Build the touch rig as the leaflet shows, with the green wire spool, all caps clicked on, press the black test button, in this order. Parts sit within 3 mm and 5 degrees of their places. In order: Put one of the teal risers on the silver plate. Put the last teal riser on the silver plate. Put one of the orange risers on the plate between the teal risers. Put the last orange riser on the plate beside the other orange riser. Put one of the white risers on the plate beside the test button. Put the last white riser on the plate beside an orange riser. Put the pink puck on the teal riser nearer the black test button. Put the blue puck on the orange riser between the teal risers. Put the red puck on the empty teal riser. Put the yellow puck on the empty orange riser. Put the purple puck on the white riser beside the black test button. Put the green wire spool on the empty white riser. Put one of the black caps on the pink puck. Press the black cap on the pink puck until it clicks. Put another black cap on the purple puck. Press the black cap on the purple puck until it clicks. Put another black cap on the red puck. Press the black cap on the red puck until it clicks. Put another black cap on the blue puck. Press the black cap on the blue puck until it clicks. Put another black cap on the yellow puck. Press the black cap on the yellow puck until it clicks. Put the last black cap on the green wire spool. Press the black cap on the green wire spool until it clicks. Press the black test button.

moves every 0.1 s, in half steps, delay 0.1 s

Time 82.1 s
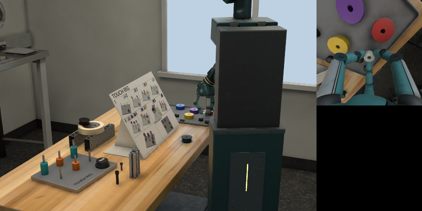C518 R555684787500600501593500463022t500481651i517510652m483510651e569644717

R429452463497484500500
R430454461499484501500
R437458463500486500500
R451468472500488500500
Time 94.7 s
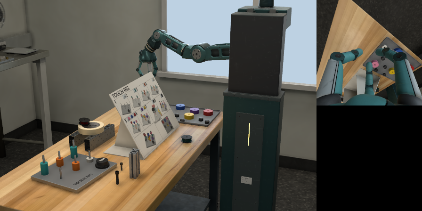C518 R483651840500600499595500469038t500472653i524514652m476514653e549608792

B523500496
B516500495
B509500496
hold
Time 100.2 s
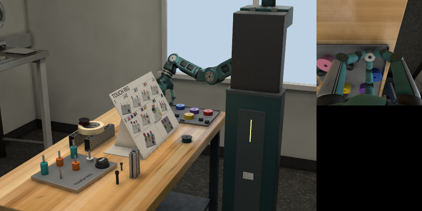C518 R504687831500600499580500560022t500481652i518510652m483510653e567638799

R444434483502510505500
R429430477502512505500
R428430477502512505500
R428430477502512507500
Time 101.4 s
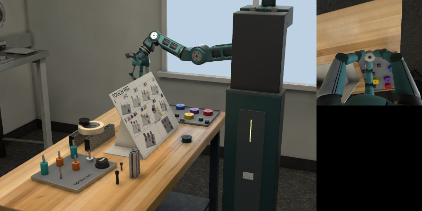C518 R471651821490599505590507544022t500481652i518510652m484509652e548611793

hold
R501500503 B499500501
B495500501
R500498500 B488500502
R499498497500502500500 B480500502
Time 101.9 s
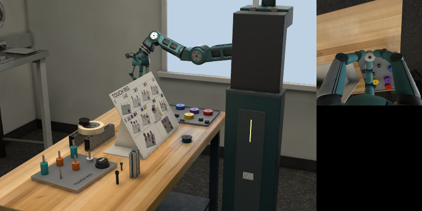C518 R470651820489599505590507544022t500481652i518510652m484509652e548611792

B473500503
B467500504
R500500496 B461500504
B456500504
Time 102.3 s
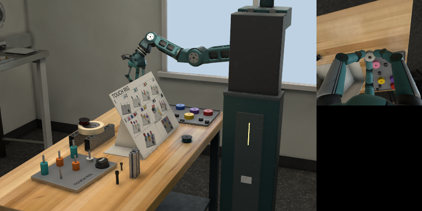C518 R465651809489599505590508544022t500481652i518510652m484509652e543611782

B450500505
B445500506
B441500507
Ri484489491m516491491 B437499507
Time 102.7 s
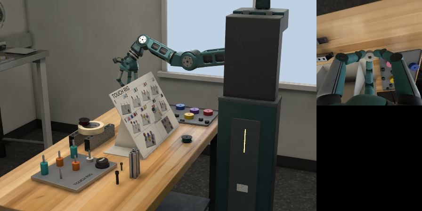C518 R455651788489599505589508545022t500481652i518510652m484509652e533611761

Ri484489491 B434499507
Ri484489491 B431500506
Ri484489491 B429500506
Ri484489491 B428499508
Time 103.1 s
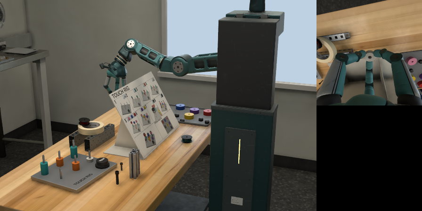C518 R443651759489599504588507547022t500481652i518510652m484510653e521611734

Ri484489491 B428499508
Ri484489491 B427499506
Ri484489491 B428500506
Ri484489491 B428500506
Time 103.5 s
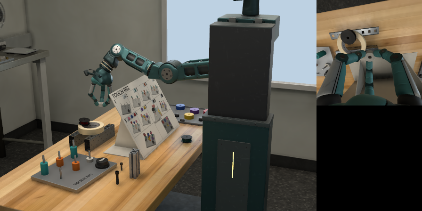C518 R429651726489599504587507549022t500481652i518510652m484510653e508611703

Ri484489491 B430499507
Ri484489491 B434499508
Ri484489490 B437499506
Ri484489490 B440500504
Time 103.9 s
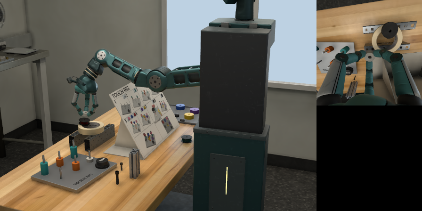C518 R416651693489599504586507551022t500481652i518510652m484510653e496611673

Ri484489491 B444500504
Ri484489491 B449500505
Ri484489491 B454500506
Ri484489491 B460500505
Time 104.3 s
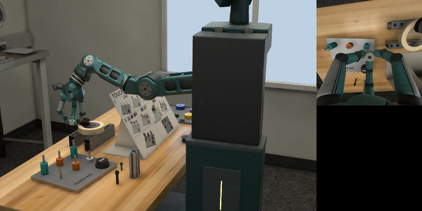C518 R407651668489599504585507552022t500481652i518510652m483510653e487611649

Ri484489491 B465500504
Ri484489491 B471500503
Ri484489491 B478500502
Ri485489491 B486500502
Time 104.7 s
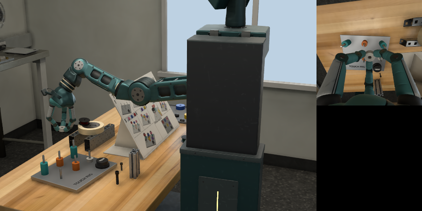C518 R401651652489599504584507553022t500481652i518510652m483510653e481611633

Ri485489491 B492500501
Ri485489491
Ri484488491
Ri484488491
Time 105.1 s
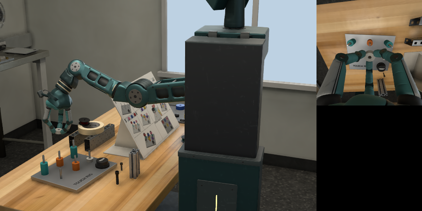C518 R400651647489599504584507553022t500481652i518510652m483510653e480611629

Ri485488491
Ri485488491
Ri485488491
Ri485488491
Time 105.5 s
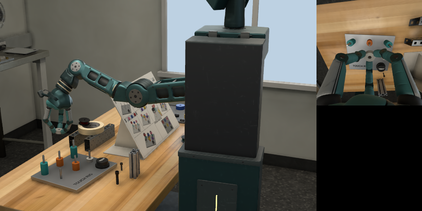C518 R400651647489599504584507553022t500481652i518510652m483510653e480611629

Ri485488491
Ri485488491
Ri485488491
R502506492i485488491
R503518472499498497500i485488491
R506534449498498495500i485488491
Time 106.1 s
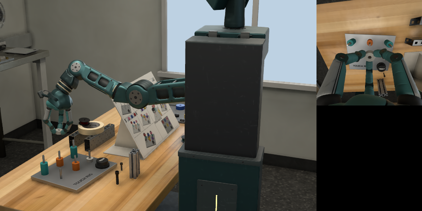C518 R400652646489599504584507553022t500481652i518510652m483510653e480612629

R510548429498498490500i485488491
R514558413497500489500i485488491
R514558408497500489500i485488491
R515554420496500491500i485488491
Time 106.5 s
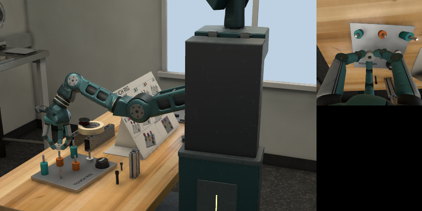C518 R403663630496600502584503554022t500481652i518510652m484510653e480622621

R510546447497500494500i485488491
R506532471i485488491
R502516488i485488491
R501504498i485488491
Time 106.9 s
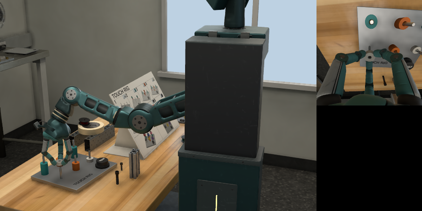C518 R405672619500600500584500554022t500481652i518510652m484510653e482629614

Ri485488491
Ri485488491
R502502501t501513494i485488491
R502510501t501513494i485488491
R502518501t501513494i485488491
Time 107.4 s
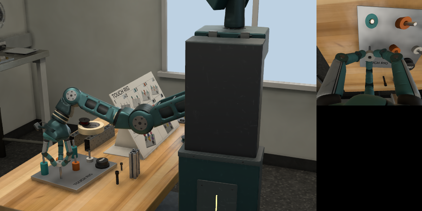C518 R405672620500600500584500554022t500481652i518510652m484510653e482630614

R502520501t501513494i485488491
R500528500t501513494i485488491
R500542500t501513494i485488491
R500548500t500507497i491493496m509495496
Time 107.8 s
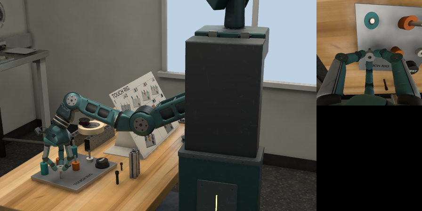C518 R405678620500600500584500554022t500481652i518510652m484510652e483631614

R500540500t500501500i499499500m501499500
R500526500t500499500i501500500m499500500
Rt500499500i501501500m499501500
Rt500498499i501501499m499501499
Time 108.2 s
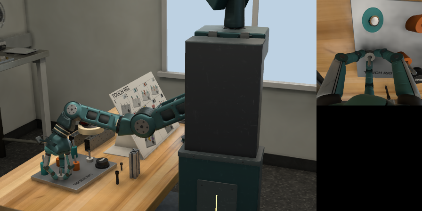C518 R405685620500600500584500554026t500480653i519511653m482510653e484633613

Rt500498499i502501499m498501499
Rt500493500i506503500m494504500
R500500500501500498500i505503500
Ri502501500m496502500
R500492500
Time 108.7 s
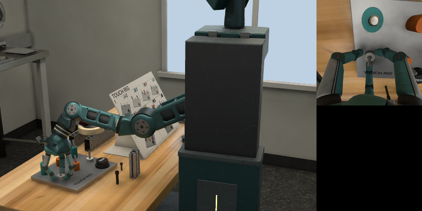C518 R405686620500600500584500554037t500473652i524514652m477513653e484633613

R501472503500502500500
R500450513500508500500
R498432538500518500500
R498422560500528500500t500496500i504502501m497502500
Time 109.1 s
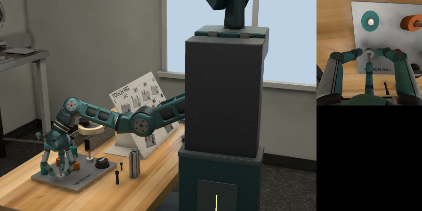C518 R405680621500600500585500552039t500472653i524514652m476514652e483632614

R495416570500534500500t500490500i509505501m492505500
R493418573500536500500t500490500i510506500m491505500
R491418572501534498500t500493500i507504500m493504500
R491418572501532498500
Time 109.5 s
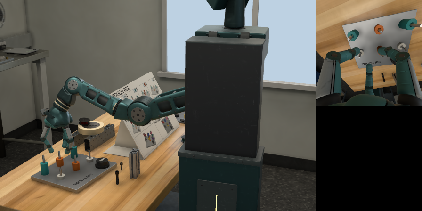C518 R404662635500600500595500530055t500464653i531518653m470518652e481623620

R494418571500534500500
R495428565499532502500
R497448548502522501500
R499468529502512501500
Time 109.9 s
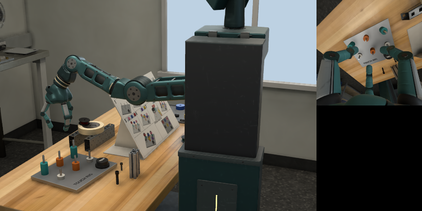C518 R402645650500600499600500506062t500461653i534520653m466520653e478606628

R501486512
hold
hold
hold
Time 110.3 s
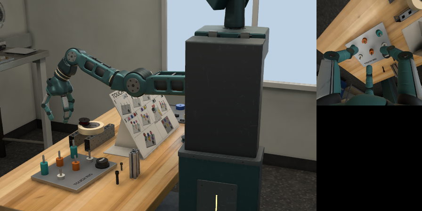C518 R402641654500600500600500500062t500461653i534520653m466520653e478601629

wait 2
R499500497
R499500497500502500500
hold
R500500500500500500500
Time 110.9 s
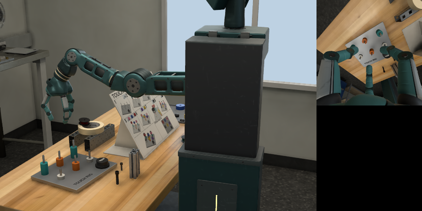C518 R402641654500600500600500500062t500461653i534520653m466520653e478602629

hold
hold
B503500499
B511500497
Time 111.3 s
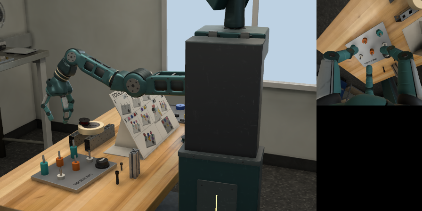C518 R402641654500600500600500500062t500461653i534520653m466520653e478601629

B522500495
B532500493
B540500490
B548499487
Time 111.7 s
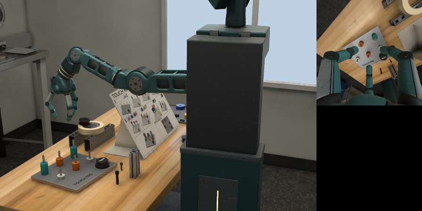C518 R405641663500600500600500499062t500461653i534520653m466520653e481601638

B556499486
B561499486
B565499486
B567499484
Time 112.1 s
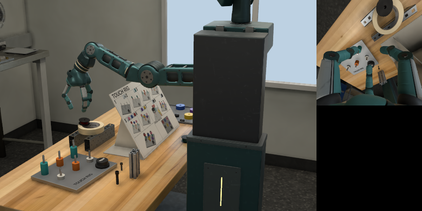C518 R417641691500600500600500495062t500461653i534520653m466520653e492601662

B568499484
B567499484
B565499485
B561499486
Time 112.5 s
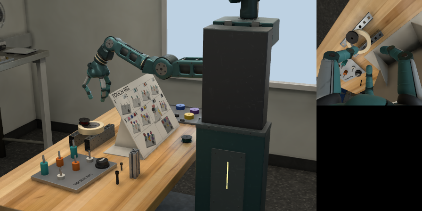C518 R432641726500600500599500490062t500461653i534520653m466520653e506601693

B555499487
B549499489
B540500491
B532500493
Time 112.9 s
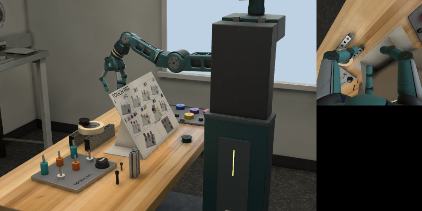C518 R447641754500600500599500486062t500461653i534520653m466520653e519601718

B522500494
B511500497
hold
hold
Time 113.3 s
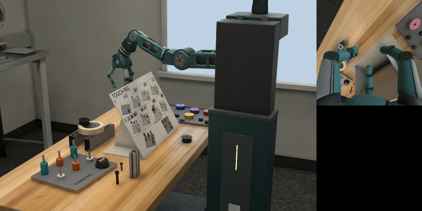C518 R453641765500600499599500484062t500461653i534520653m466520653e524601728

hold
hold
hold
hold
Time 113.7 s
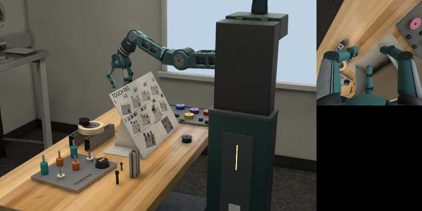C518 R452641764500600500599500484062t500461653i534520653m466520653e524601727

hold
hold
R509506516500504500500
R521514539500510500500
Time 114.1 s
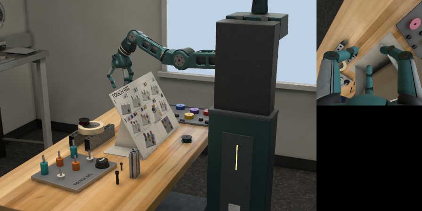C518 R453641764500600500599500484062t500461653i534520653m466520653e524601728

R531524565501516503500
R537530584503522505500
R543530591503528505500
R550526591504532506500
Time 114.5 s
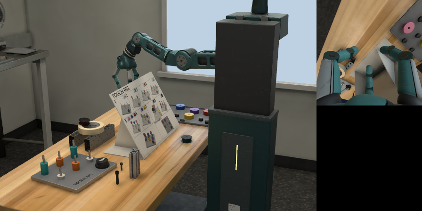C518 R459646777498600501596502473062t500461653i534520653m466520653e528603733

R555526586504532506500
R560526584503530503500
R564530579502526501500
R568538567502518501500
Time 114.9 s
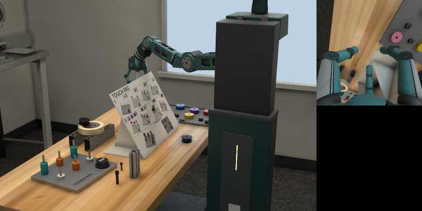C518 R470652796496600504587506451062t500461653i534520653m466520653e535607740

R576550543501506498500
R581556517497494497500
R578560488496486494500
R571558471496484494500
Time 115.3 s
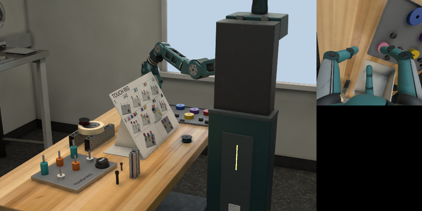C518 R486662806497600503584505446062t500461653i534520653m466520653e544619745

R551552469496486494500
R530538479497490497500
R512520489
hold
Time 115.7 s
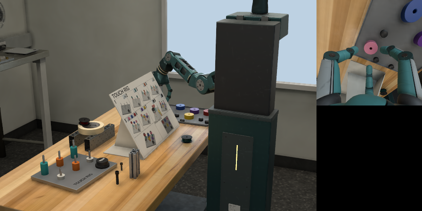C518 R497672801499600501589501455062t500461653i534520653m466520653e552635741

R500500500498500499500
hold
hold
R502520501
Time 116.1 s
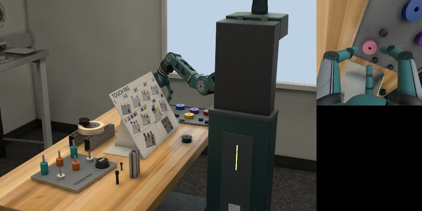C518 R498674800500600500590500456062t500461653i534520653m466520653e552635741

R502542501
R502552501
R501548503t500503500i497498500m503499500
R502540501t500509500i493496500m507496500
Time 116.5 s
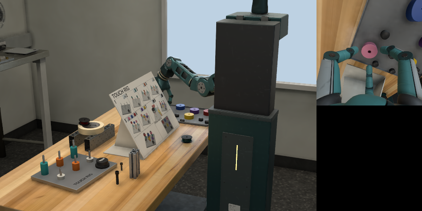C518 R499681800500600499590500456062t500461653i534520653m466520653e553637741

R500530500t500512500i489494500m510494500
R500514500t500512500i489494500m511494500
Rt500510500
Rt500505498i493496497m507496497
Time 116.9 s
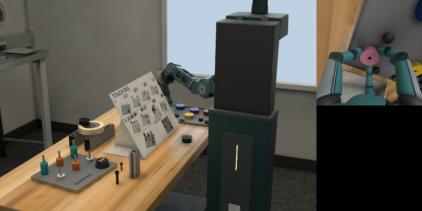C518 R499687800500600500590500455045t500470653i527516653m472516653e553638740

Rt500509495i487492493m513493494
Rt500514493i482490491m518490491
R500502500t500514494
Rt500513495
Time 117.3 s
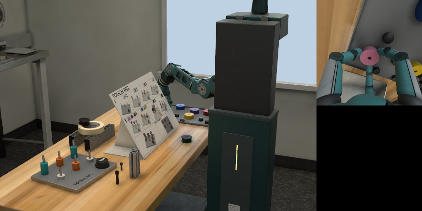C518 R499687800500600500590500456044t500471652i526515652m473515653e554638740

Rm516491493
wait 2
R497482501
R492460504502502501500
R470440515505506504500
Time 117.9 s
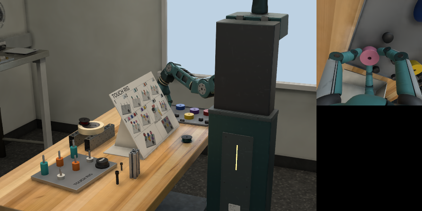C518 R499686800500600500590500456043t500471652i526515652m474515652e553638740

R448434523506512506500
R436430527506514506500
R430430521506512506500
R427430503506506506500
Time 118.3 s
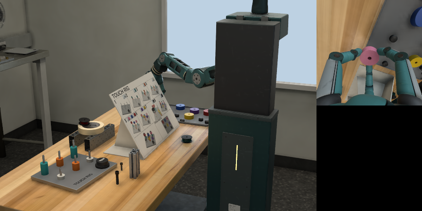C518 R487671806496600504585506448043t500471652i526515652m474515652e547627743

R428434482504498506500
R432446456501488503500
R438460435501480498500
R442474421499476496500
